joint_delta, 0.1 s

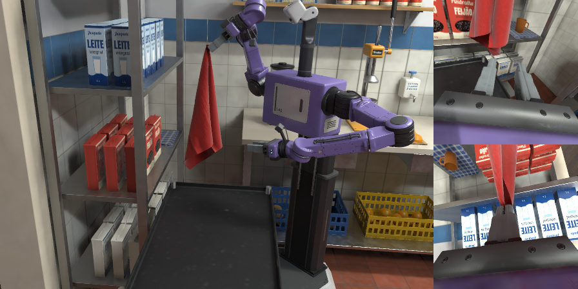R joints 157 3 60 68 59 134 -141, 505 -103 1463, 50 -55 -67, 74 67 0, 2. L joints 84 75 75 127 4 -26 80, 434 79 1095, 24 -96 -17, -97 -24 0, 33. Torso joints 831. Camera 1513 1101 1651, -61 -71 -35, -76 65 3

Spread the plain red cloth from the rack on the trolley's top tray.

R500500500499501500499503
